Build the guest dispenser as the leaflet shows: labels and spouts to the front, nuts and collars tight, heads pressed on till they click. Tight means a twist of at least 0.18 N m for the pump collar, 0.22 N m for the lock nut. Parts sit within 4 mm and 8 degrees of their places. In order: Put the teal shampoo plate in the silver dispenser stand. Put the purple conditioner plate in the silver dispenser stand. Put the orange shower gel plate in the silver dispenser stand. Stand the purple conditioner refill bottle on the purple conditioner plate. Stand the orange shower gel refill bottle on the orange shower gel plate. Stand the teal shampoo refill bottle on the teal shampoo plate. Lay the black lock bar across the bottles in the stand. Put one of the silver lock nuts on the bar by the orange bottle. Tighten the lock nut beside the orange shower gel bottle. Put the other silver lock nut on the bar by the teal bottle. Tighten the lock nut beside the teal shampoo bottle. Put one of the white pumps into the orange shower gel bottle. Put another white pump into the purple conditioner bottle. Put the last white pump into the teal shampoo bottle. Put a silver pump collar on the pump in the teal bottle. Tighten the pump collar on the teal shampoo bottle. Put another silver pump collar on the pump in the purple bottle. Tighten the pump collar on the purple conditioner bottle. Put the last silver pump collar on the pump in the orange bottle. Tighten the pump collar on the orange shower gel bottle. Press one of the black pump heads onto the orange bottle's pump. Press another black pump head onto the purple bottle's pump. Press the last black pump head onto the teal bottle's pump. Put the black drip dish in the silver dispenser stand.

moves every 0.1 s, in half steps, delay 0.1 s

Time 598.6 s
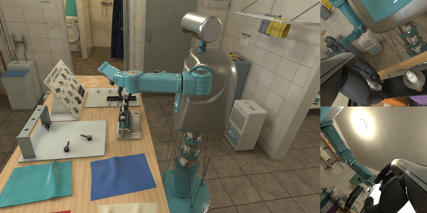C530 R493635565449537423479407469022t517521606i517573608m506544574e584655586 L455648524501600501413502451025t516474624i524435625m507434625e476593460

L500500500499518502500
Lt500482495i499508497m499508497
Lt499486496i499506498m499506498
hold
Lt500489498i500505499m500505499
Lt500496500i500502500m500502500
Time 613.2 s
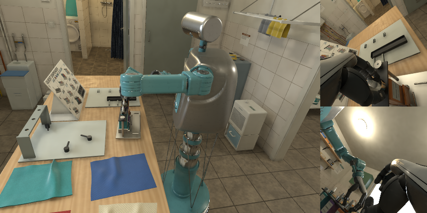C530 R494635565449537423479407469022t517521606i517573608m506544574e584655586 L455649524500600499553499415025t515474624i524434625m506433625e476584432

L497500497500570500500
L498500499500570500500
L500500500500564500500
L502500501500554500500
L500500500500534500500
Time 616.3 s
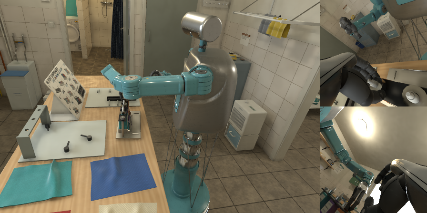C530 R493635565449537423479407469022t517521606i517573608m506544574e584655586 L455649524501600500442501418025t517474624i524433626m506434624e475594446

L501500498500506500500
L501500498500510500500t495478493
L501500498500516500500
L500500497500518500500
L500500497500516500500
L500500497499514502500
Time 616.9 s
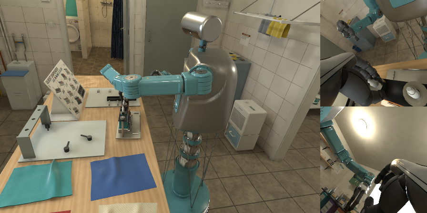C530 R493635565449537423479407469022t517521606i517573608m506544574e584655586 L455649524501600501435501424025t516474624i524433626m506435624e475594449

hold
hold
L501500496500508500500
L501500496500514500500
L501500496498516499500
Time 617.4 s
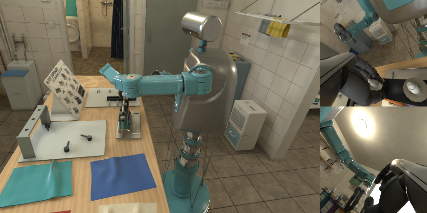C530 R493635565449537423479407469022t517521606i517573608m506544574e584655586 L455649524500600501430501428024t516473624i524432626m506435624e475594451

L501500496497516500500
L503500497499512502500
hold
L502500494t494479493m500506498
hold
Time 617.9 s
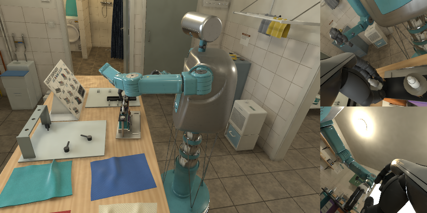C530 R493635565449537423479407469022t517521606i517573608m506544574e584655586 L454649524500600500424500435024t516473624i524432626m506435624e475594455

hold
Lt497489497i500507498m500503499
Lt501500500i501500500m501500500
Lt500501500i500499500m500499500
Lt500502500i500499500m500498500
Lt499502500i499498500m500498500
Lt500502500i500497500m500497500
Lt499506500i500494500m501492500
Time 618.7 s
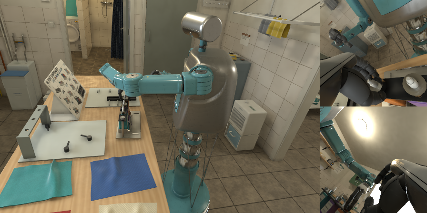C530 R493635565449537423479407469022t517521606i517572608m506544574e584655586 L455649524500600500424500436030t516476624i524429626m505432625e475594455

Lm501491500
Lt499504500i500497499m501492500
Lm501498500
Lm500501500
hold
hold
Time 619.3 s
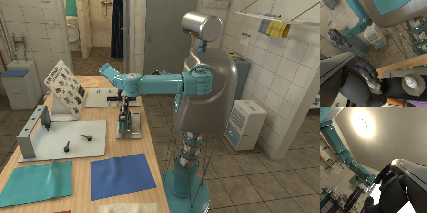C530 R493635565449537423479407469022t517521606i517573608m506544574e584655586 L455649523500600500423500436042t515482624i524424625m506424625e475594455

L500488500
L500474500
L498452499e495468496
L498436496500498500500
L490442484500486500500
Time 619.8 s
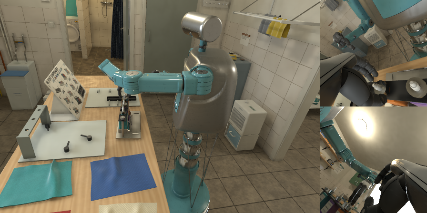C530 R493635565449537423479407469022t517521606i517573608m506544574e584655586 L455642523500600500423500436042t515482624i524424625m506425625e475591454

L478462471500474500500
L469486459501466498500
L468500455501462498500
L467506452500460500500
L466504451500460500500e508494441
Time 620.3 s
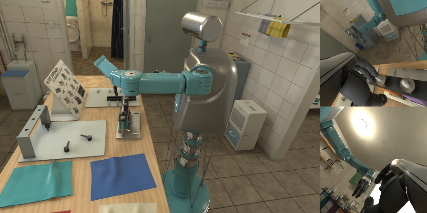C530 R493635565449537423479407469022t517521606i517573608m506544574e584655586 L448635514500600500444500417042t515482624i524424625m506425625e475587442

L466504453500462500500e509492445
L466504456500462500500
L468506455500462500500
L469504453500460500500
L470504452500460500500
